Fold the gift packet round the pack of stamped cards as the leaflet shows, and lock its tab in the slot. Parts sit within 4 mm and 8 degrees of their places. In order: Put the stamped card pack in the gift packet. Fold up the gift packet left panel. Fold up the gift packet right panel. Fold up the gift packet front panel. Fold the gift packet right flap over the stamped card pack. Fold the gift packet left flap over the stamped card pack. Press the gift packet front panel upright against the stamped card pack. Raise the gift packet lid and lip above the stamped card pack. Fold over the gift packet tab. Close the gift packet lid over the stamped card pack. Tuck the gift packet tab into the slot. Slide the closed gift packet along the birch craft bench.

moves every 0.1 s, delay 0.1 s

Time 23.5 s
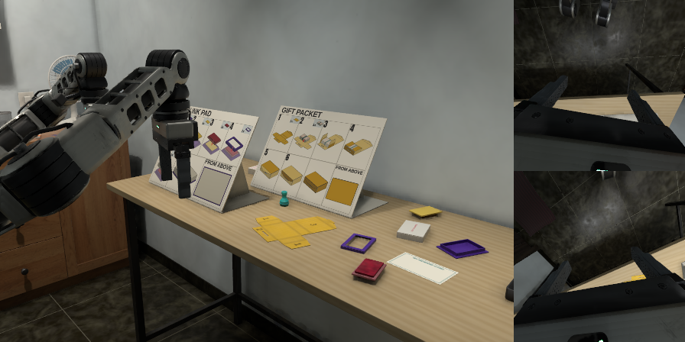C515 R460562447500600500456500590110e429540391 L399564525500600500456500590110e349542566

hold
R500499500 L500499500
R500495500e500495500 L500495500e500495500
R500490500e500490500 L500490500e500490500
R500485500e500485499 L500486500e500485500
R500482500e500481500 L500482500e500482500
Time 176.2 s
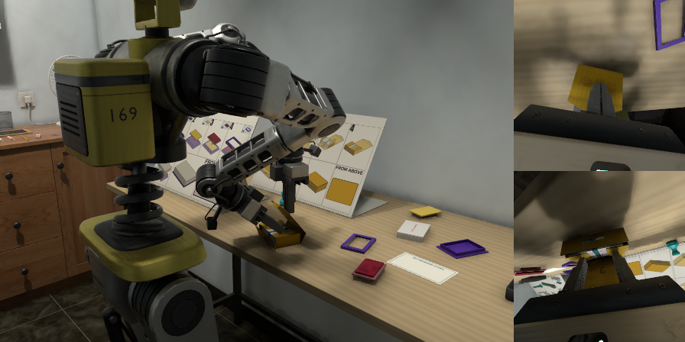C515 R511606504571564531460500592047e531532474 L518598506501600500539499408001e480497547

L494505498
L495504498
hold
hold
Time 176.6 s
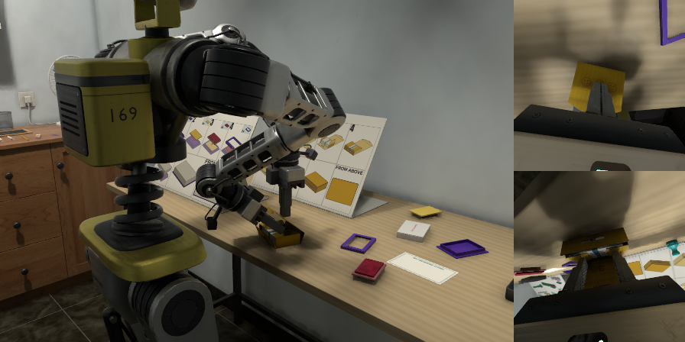C515 R511606504571564531460500592047e531532474 L515600506501600500539499408001e480497547

hold
L503499501499500502500
L505499502499500503500
L508498504499499504500
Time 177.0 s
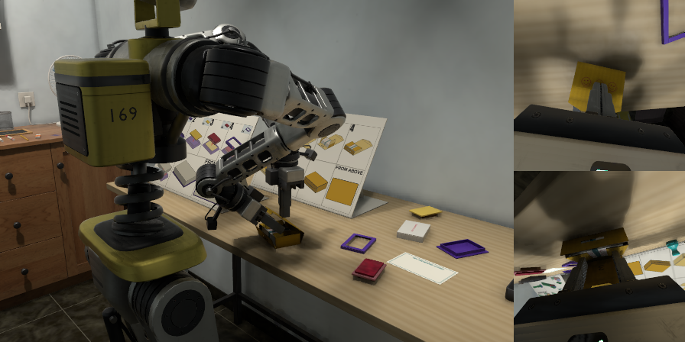C515 R511606504571564531460500592047e531532474 L516600506499600499539499408001e480498547

L509498504498499504500
L509499504498500504500
L509500504498500505500
L510500504498500506500
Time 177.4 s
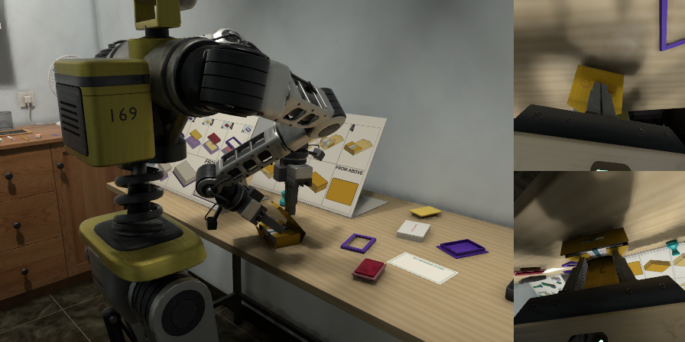C515 R511606504571564531460500592047e531532474 L520599507493600496540499408001e480502547

L510501504498500506500
L510503504497500506500
L510505505497500507500
L510506505497500507500
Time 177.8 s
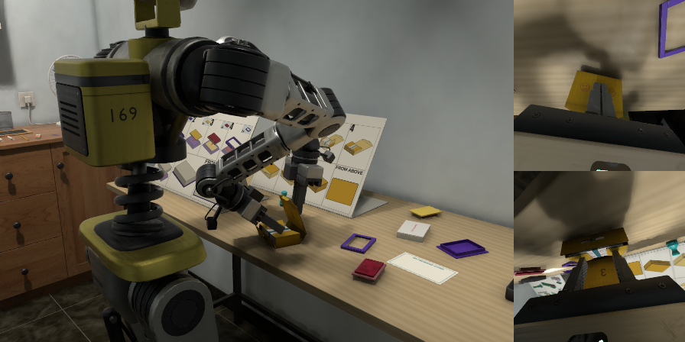C515 R511606504571564531460500592047e531532474 L524600509484598493540500408001e482508546

L509506504497500507500
L508508504497500507500
L507510503497500507500
L505512502497500506500
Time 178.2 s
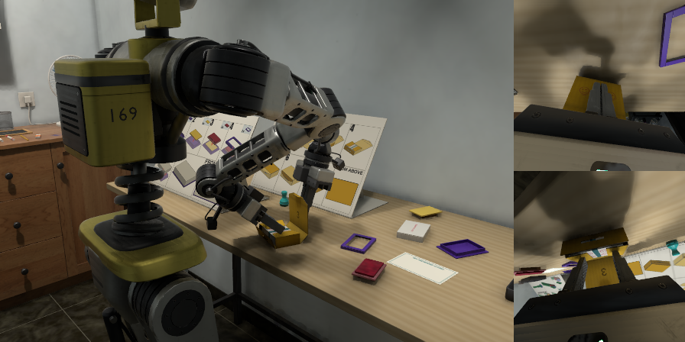C515 R511606504571564531460500592047e531532474 L527602511474596489540500408001e484513543

L504513502497500506500
L503513501497500506500
L501512500498500506500
L498510499
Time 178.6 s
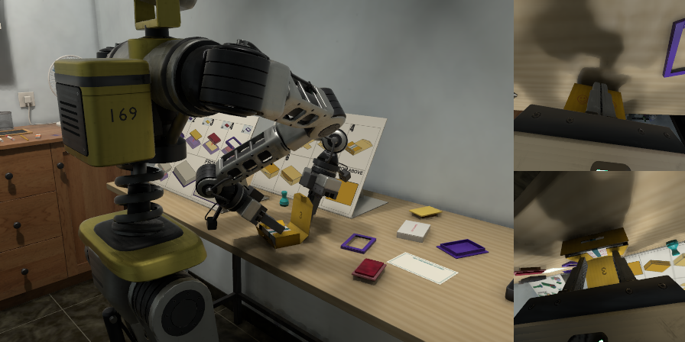C515 R511606504571564531460500592047e531532474 L529608511464592484540499408001e487524535

L496508498
L494505498500500499500
L493502497501500498500
L492500497501500497500
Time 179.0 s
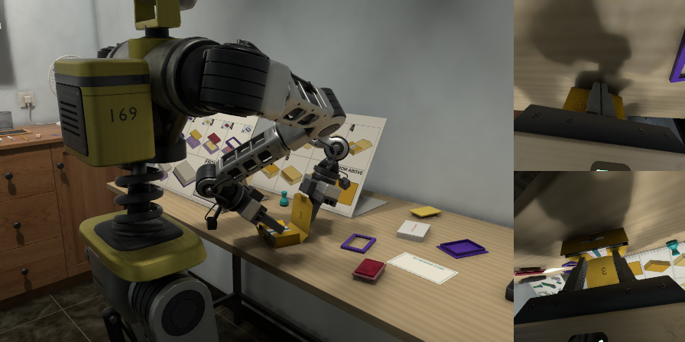C515 R511606504571564531460500592047e531532474 L527611511463592484540500408001e487524536

L490499496501500497500
L489500496501500498500
L492499496501500497500
L496499498
